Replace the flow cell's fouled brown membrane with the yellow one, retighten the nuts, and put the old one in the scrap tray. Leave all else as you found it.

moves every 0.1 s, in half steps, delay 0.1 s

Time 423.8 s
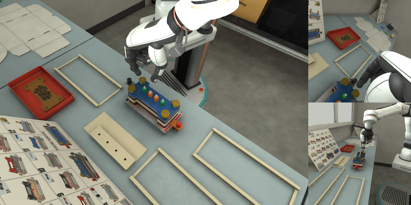C555 R497605350500600501408499539017t521539676i522594678m509560604r486557593l470556584e525521442

R523498461496430499500
R523498461496430499500
R526498459496428499500
R524498459496428499500
R523498461496428499500
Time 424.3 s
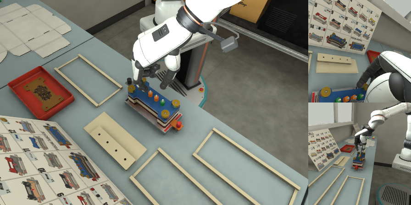C555 R504606338499600502404500472017t521539676i522594678m509561605r486557594l470556584e525517451

R523498461496430499500
R523500461495432496500
R521502462495434496500
R516512471494448498500
R511524482496466499500
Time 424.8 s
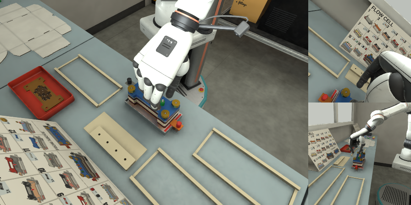C555 R510606327499600502442501418017t521539676i522594678m509561605r486557594l470556584e523515456

R506532493497482497500
R501532498
R499532502
R499528502
R499518502
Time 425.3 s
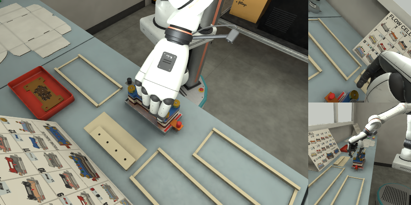C555 R512614324499600500457500410017t521539676i522594678m509561605r486557594l470556584e522516453

R499506504
hold
hold
Ri500501500
Rt500506500i500496500
Rt500511500i500490500
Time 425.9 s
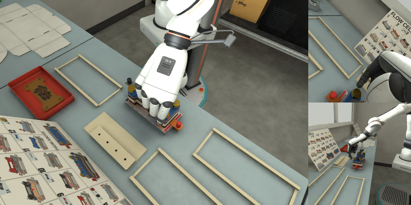C555 R512617324500600500456500410017t521539676i522594678m509562605r486557594l470556584e522516453

hold
Rt500499500i500497500
Rt501509497i501492497m500500498r499500498l501500499
Rt502520493i503483493m500499495r500500496l501500496
R499498502t503527491i504477491r500500496
Rm500500495r500500496l501501496
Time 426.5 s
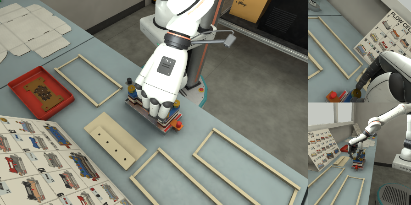C555 R512617324500600500456500410008t521545676i522587677m509562603r486557592l470556583e522516453

Rt503526491i504476492m500500495r500500496l501501496
Rt502523493i503480494r500500496
R498498501500510500500t501515496i502487497m500500496r500501496l500501497
R498498501500524500500t501511497i501491497m500500496r500501496l500501497
R499498502500546500500t501513496i501490497m500500496r500501496l500501497
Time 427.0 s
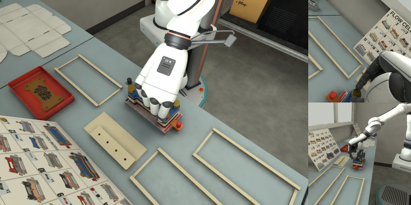C555 R512617324500600500453500411007t521546676i522587678m510561596r486557586l470557577e522516452

R499498502500568500500t502516495i502487496m500500496r499501496l500501497
R499498502501580502500t503519494i503484495m500501497
R500498500501584502500t504521494i503482494r499502498l500501498
R500498500501586502500t504524492i503479492m499502498l500501499
R499498502502584501500t505527491i503477492r500502499
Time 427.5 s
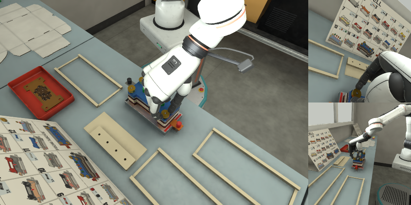C555 R512617324500600499410500456007t520546676i523587677m510562590r486559580l469559573e528522442

R499498502504582501500r500502499
R499498502504578501500
R499498502502572501500
R498498501502568499500
R498498501502554499500
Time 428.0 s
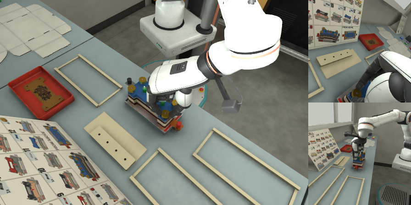C555 R512617323499600499405500531007t520546676i522587677m509564589r486561579l469559572e531539421

R499498502502538499500
R499498502502522499500
hold
hold
R499498504500500500500t508526491i504477491
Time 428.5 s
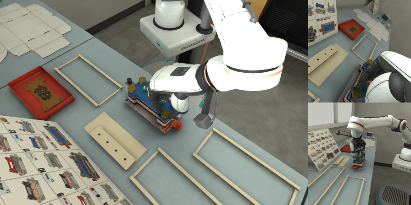C555 R512617323500600500419499559007t519547676i522587678m509564589r486561579l469559572e530552411

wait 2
Rt505520494i503483494
Rt501507498i501494498
Rt500499500i500501500
Rt500499500
Rt500498500i499501500
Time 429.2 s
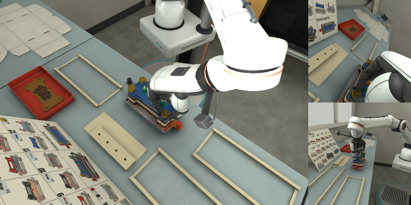C555 R512617323500600500419499559010t519545676i522589677m509564589r486561579l469559572e530552411

Rt500498500i499502500
Rt501497500i500504500
Ri500503500
Rt501497500m500500503r500499502l500499502
Rt501498500m500498510r500497509l501497508
Rt501498500i500501500m500499507r500499507l501498505
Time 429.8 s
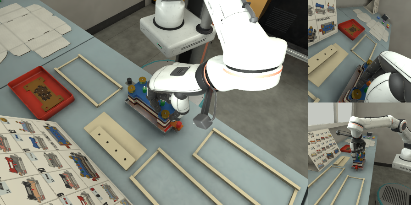C555 R512617323500600500419499559016t520541676i522593678m509563590r486560581l469559573e530552411

Rm500497507r500499504l502497505
R501494502m500498506r500500503l501498504
R501480502l501498504
R499466504500498500500r500500503
R496456505500494500500m500501503r500500503l500500502
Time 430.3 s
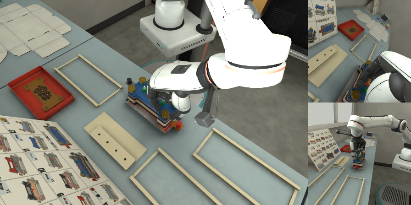C555 R512614323500600500419499559016t521539676i522594678m509559602r486558589l470554582e531552411

R494454509500486500500r500500503
R491464512500470500500m500501502l500501502
R488482515500460500500m500502502r500499502
R488490515500452500500
R485492517498444499500
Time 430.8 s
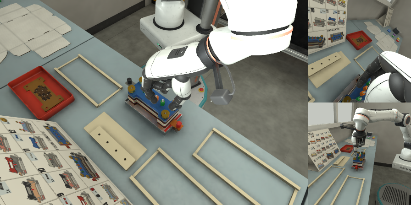C555 R509606325500600501407499536017t521539676i522594678m509561605r486558593l470555584e530541419

R482494520498438501500
R479496523498432501500
R479498523498426499500
R477496523498426499500
R477496523496426499500
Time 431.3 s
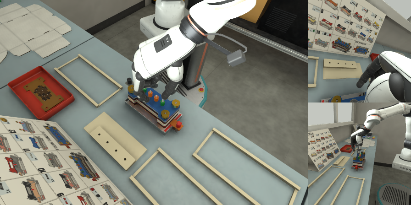C555 R504606331500600501404500473017t521539676i522594678m509562605r486557594l470555585e526521442

R477498523496424499500
R477498525496424499500
R479496523496434499500
R482496520498444499500
R483498516498450499500
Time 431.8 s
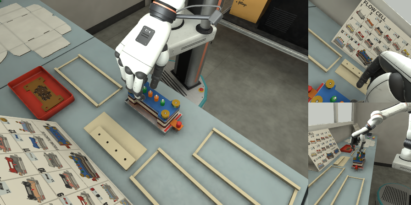C555 R498605336499600501442500418017t521539676i522594678m509562605r486557594l470555585e521512463

R484498514499456498500
R484498512499460498500
R486498513498462499500
R486498513499462498500
R486498513499462498500
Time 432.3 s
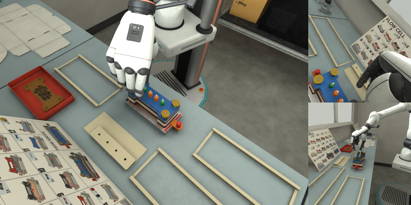C555 R494605339499600500480500402017t521539676i522594678m509562605r486557594l470555585e519511469

R484498512499460498500
R486498513499458498500
R487500511501458498500
R486500513501454498500
R484500514501450498500
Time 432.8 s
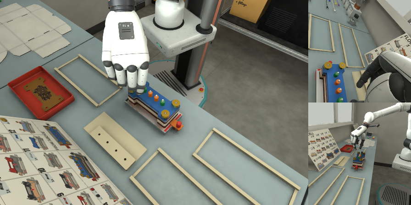C555 R490605342499600500520500402017t521539676i522594678m509562605r486557594l470555585e515512467

R481498516501446498500
R480502519501436496500
R480506519501434496500
R481520516501444496500
R489530511503464497500
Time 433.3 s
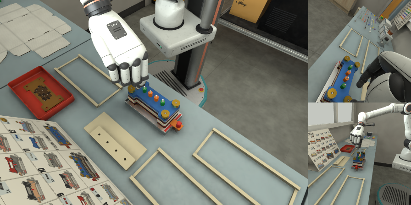C555 R485606346499600498570499428017t521539676i522594678m509562605r486557594l470555585e507516457

R494536507502482499500
R499534504
R501530504
R501524504
R501514504
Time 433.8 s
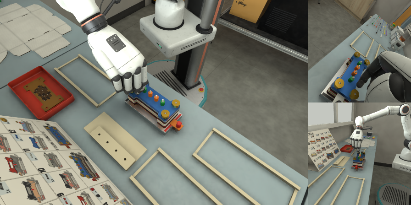C555 R484616347500600499578499437017t521539676i522594678m509562605r486557594l470555585e503519451

hold
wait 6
Rt501503500i500499500
R501498504t501508500i500493500
Rt500511500i500490500
Rt500505500i500493500
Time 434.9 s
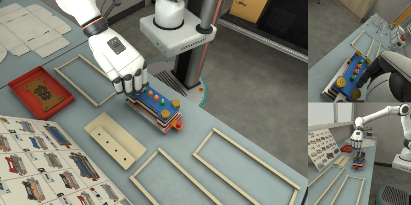C555 R484617348501600499578499437013t521542676i522592678m509562605r486557594l470555585e502519450

R501498502t501507498i501494498m499500499r500500499l501500499
Rt502519494i503483494m500499495r500500496l501500496
Rt503528490i505474490
Ri504475491m500500495r500500496l501501496
Rm500500495r500500496l501501496
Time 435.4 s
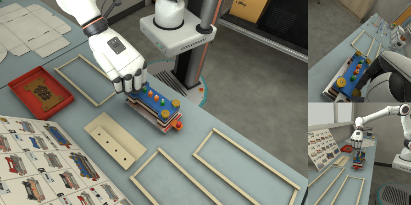C555 R484617348500600499578499437004t521548676i523585677m509561602r486557590l470556581e502519451

Rr500500496
R501498502500504500500m500500496r500501496l500501497
R501498502500520500500m500500496r500501496l500501497
R501498502500540500500
R501498502500560500500m500500496r499501496l500501497
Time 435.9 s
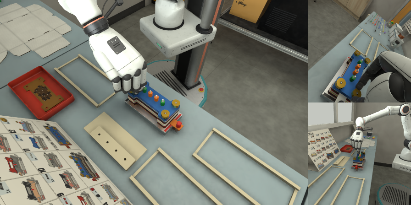C555 R484617348501600500573499432006t520547676i522586678m509562595r486558585l470557576e503519452

R501498502499572502500
R501498502499568502500t505527491m500501497r499501497l500501498
R501498502498556501500m500501497r500502498l500501499
R501498504497548503500
R501498504499546504500
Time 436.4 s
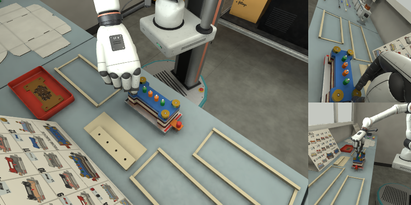C555 R485617348502600500524500403004t520548676i522584677m509563590r486559580l470559573e512513464

R501498504499544502500
R501498502499540502500
R501500502499534502500
R501500504499534502500
R501500502501534502500
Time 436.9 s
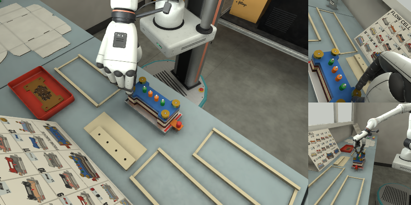C555 R485617348501600499484500401005t520547676i522586678m509563589r486560579l469559573e516511470

R501500502501534502500
R501500502501536502500
R501500504501538502500
R501500504501538502500t507528490m500501500r499501500
R499500502501540502500
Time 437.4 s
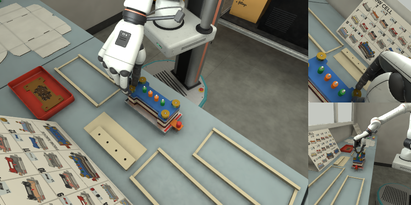C555 R485617348501600499451500413006t519547677i522587678m509563589r486560579l469559573e519511471

R499500502502540501500
R499498502499542502500
R499500502501540502500
R501500502501528502500
hold
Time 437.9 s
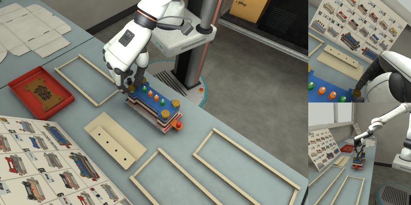C555 R485617348500600499422500437007t521547677i522587678m509564589r485561580l469559573e520512467

hold
Rt505524492i504478492
R499498502t502510497i501491497
Rt500499500i500501500
Rt500499500
Rt500498500i500501500
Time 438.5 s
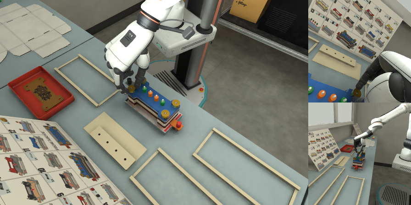C555 R485617348499600500419499441009t520546677i522589678m509564589r485561580l469559573e520512466

Rt500498500i499502500
Rt500496500i499504500m500500501r500500501l500500501
Rt501494500i500506500m500500503r500500504l500498505
Rt501496500i500503500m500498510r500498505l500498504
Rm500499506r501497509l501497507
Ri500499500m499499509r500499506l500500505
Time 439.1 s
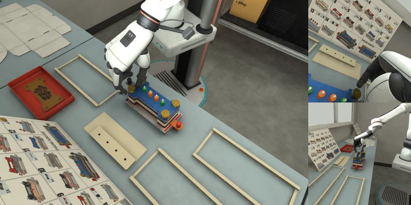C555 R485617348499600500419499441018t521539677i521595678m510562595r485559584l469557577e520512466

Rm499500508r500501505
R499496502r500500503l500500502
R499484502l501500502
R499470502m500500502r500499502
R502458501500496500500r500499502l501499502
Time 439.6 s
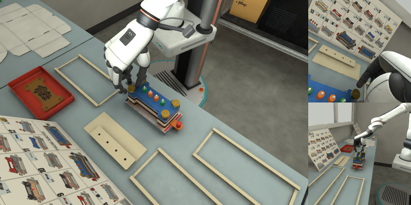C555 R485615348499600500419499441018t521539677i522595678m509562604r486558592l469557583e520512466

R506452500501490498500
R520460495501470498500
R534474489500448500500r500500501
R541490486500440500500
R539496486498440499500
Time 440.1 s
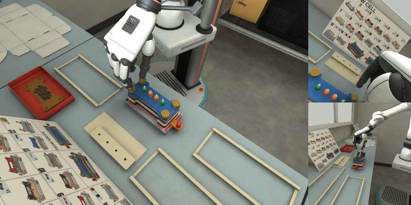C555 R490605346499600500439500421017t521539677i522594678m509562605r486557594l470556584e520511472

R537500487499444498500
R534500489499448498500
R532500488499450498500
R532500490499452498500
R532498490499452498500
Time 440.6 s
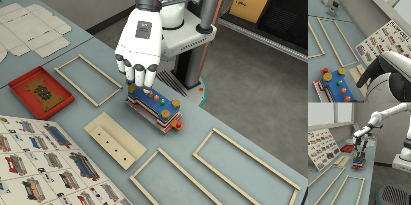C555 R500605342499600500487500401017t521539677i522594678m509562605r486557594l470556584e520511472

R532498488499452496500
R535500487499450496500
R539500488499444496500
R543500487499438498500
R546502484501434498500
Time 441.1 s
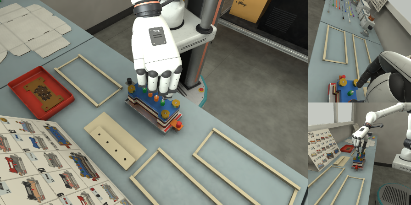C555 R510605338499600500536500407017t521539677i522594678m509562605r486557594l470556584e517512465

R548504484501432496500
R539516488501442496500
R527528493501460496500
R515536498501478496500
R506534502
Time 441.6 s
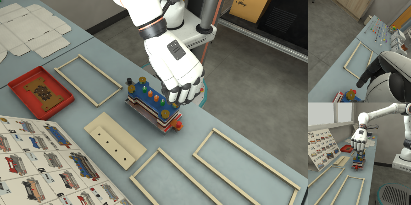C555 R520610334499600500577500436017t521539677i522594678m509562605r486557594l470556584e514518449

R499532502
R499528502
R499518504
R499506504
hold
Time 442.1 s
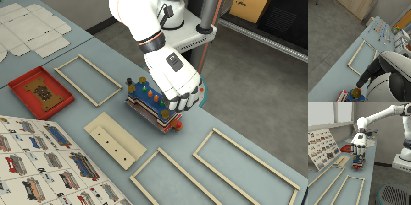C555 R520617334500600500578500437017t521539677i522594678m509562605r486557594l470556584e513520446

R501498502
Rt501501500i500498500
Rt500507500i500493500
R502498501t501511500i501488500
Rt500506499i500494499m500500499r500500499
R501498502t502514496i502487496m500500496r500500496l500501497
Rt502524492i503479492m500500495l501500496
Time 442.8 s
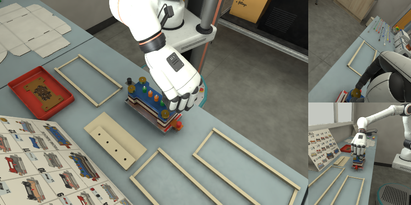C555 R520617333500600500578500437009t521544677i522588679m509562605r486557594l470556584e513520446

Rt502527490i504475490m500500495r500500496l501501496
Rt502528490i504474490m500500495r500500496l501501496
Rm500500496r500500496
R501496502500514500500t502527491m500500496r500501496l500501497
R501496502500532500500m500500496r500501496l500501497
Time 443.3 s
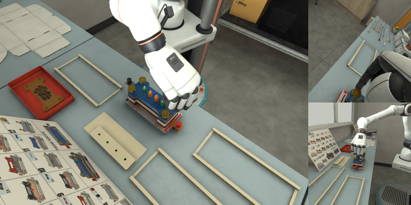C555 R520617334500600500578500437007t521546676i522586678m509562598r486557587l470557578e513520446

R501496502500544500500
R501496502498554499500t504526491m500500496r500501496l500501497
R501496502498558501500t506526491m500500496l500501497
R499496502499552502500m500501496r499501497
R499496502499544502500t508527491i504477491r499502498l500501498
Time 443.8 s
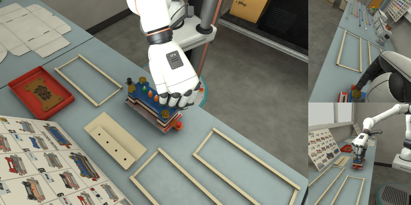C555 R520617334501600500544500410005t517547676i522585677m509562592r486559581l469559574e517515456

R499498502499540504500
R499498502497538503500
R499498502498538501500
R501498502499538502500
R501498502499538502500
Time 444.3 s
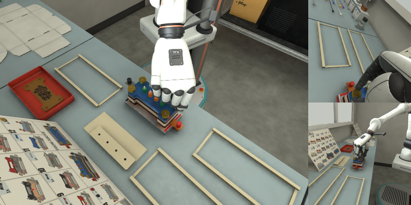C555 R520617334501600500507500400005t518548676i522585677m509563589r485561579l469560572e520513462

R501498502499536502500t509527491m500501499
R499498502501536502500
R499498502501538502500
R501498502499538502500
R501500502499544502500
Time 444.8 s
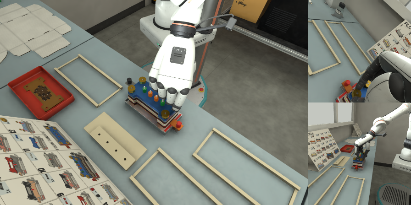C555 R521617334501600500472500404007t519547676i522587677m509564589r485561579l469560572e523513462

R499500502501556502500
R499498502501564502500
R502498501501562502500
R502500501501550502500
R501500502501532502500
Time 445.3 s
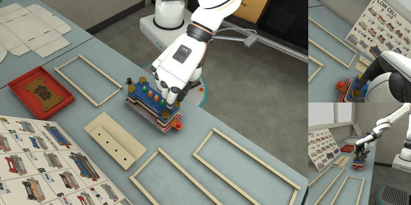C555 R521617334501600499428500430007t519547676i522587678m509564589r485561579l469560572e527515456

R501498502
hold
hold
Rt506518495i502483495
Rt501504499i500496499
R499498502t500499500i500501500
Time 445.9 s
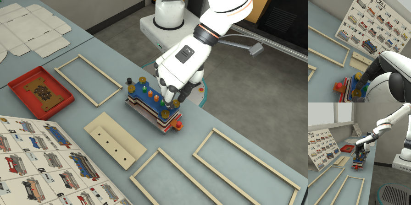C555 R521617334500600500419500441007t519547676i522588678m509564589r485561579l469560572e528516453

Rt500498500i500501500
Rt501498500i500501500
Rt501498500i500502500
Rt501494500i500505500m500500503r500499502l500499502
Rt502495500i500505499m500495506r501496505l501496504
Ri500502500m500499508r500498508l500498506
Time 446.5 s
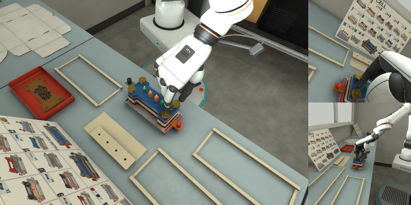C555 R521617334500600500419500441014t519543676i522592678m509564589r485560580l469559572e528516453

Rm500499511r500499505l501497506
Rr500500503l501499508
Rm499500507r500500503
R499492502r500500503l501500503
R499482502m500500503r500500503l500500502
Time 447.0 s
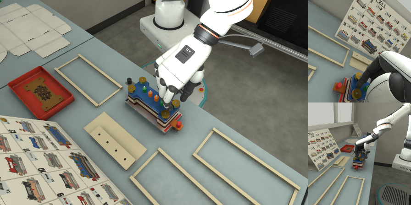C555 R521617334500600500419500441017t521540676i522594678m509562603r486558588l470555583e528516453

R499470502i499499500m500500502r500500503
R495458505r500500503
R484456514500494500500r500500503
R461464535500486500500
R439476556500478500500
